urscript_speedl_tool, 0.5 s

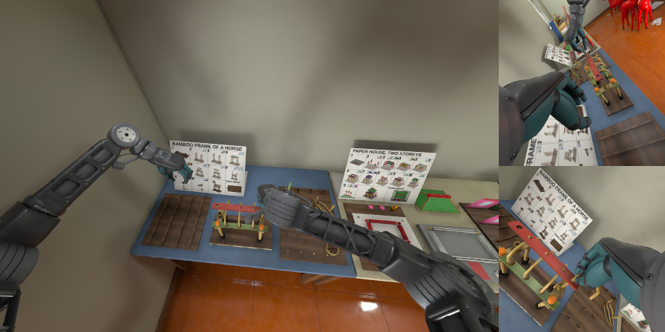R 52 560 285, 2 100 2, -14 -2 99, 1, tips 15 37 124, 24 53 126, 6 54 126, -10 41 61. L -267 513 370, 0 100 1, -100 0 -1, 34, tips 15 -22 124, 24 -72 126, 7 -72 125, -10 -40 66. Base. Camera 855, 0 76 65, 100 0 0

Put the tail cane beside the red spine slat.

speedl(in_tool([-0.003, 0.001, 0.023, 0.00, 0.00, 0.00]), a=5) # right
rq_move(255) # right
set_thumb([0.000, 0.000, 0.000]) # right
set_index([0.000, 0.000, 0.000]) # right
set_middle([0.000, 0.000, 0.000]) # right
set_ring([0.000, 0.000, 0.000]) # right
speedl(in_tool([0.000, 0.000, 0.000, 0.00, 0.00, 0.00]), a=5) # left
rq_move(164) # left
set_thumb([0.000, 0.000, 0.000]) # left
set_index([0.000, 0.000, 0.000]) # left
set_middle([0.000, 0.000, 0.000]) # left
set_ring([0.000, 0.000, 0.000]) # left
set_base([0.000, 0.000, 0.000])
